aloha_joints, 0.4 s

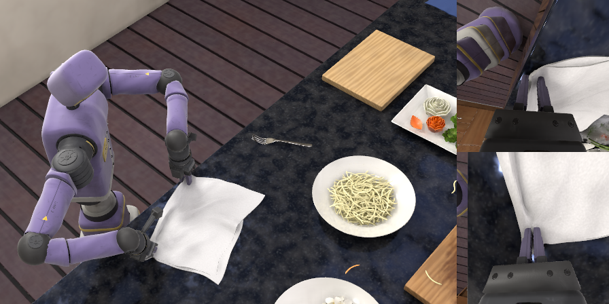R joints 97 111 -114 129 -83 57 -51, 217 -275 16, 18 40 -90, 89 -46 -3, 3. L joints 86 13 -96 101 80 -83 153, 308 -34 16, 3 -2 -100, 89 -45 3, 14. Torso joints 396. Camera 503 -1168 1440, -3 66 -75, 100 -3 -6
[1.508, 0.223, -1.681, 1.771, 1.389, -1.442, 2.666, 0.21, 1.700, 1.931, -1.997, 2.248, -1.444, 1.002, -0.895, 0.05, 0.396]

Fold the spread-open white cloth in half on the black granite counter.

[1.511, 0.241, -1.680, 1.820, 1.388, -1.450, 2.697, 0.66, 1.683, 1.966, -1.996, 2.293, -1.469, 0.996, -0.882, 0.44, 0.396]
